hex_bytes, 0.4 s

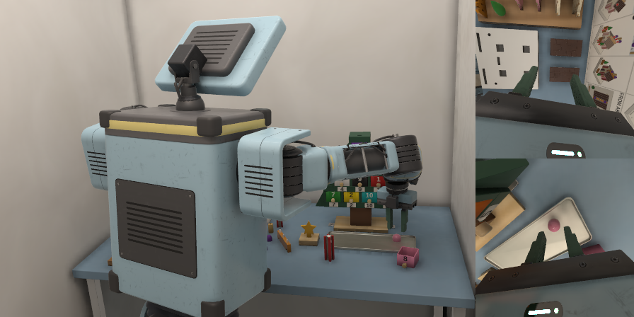R 448 710 1501, 0 100 0, 78 0 -63, 34. L -143 573 1633, -28 95 13, 44 1 90, 62. Base. Camera 765, -2 28 96, 100 8 0

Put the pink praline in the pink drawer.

81B7EE895800800800AFE8008008008008008006FB800800800
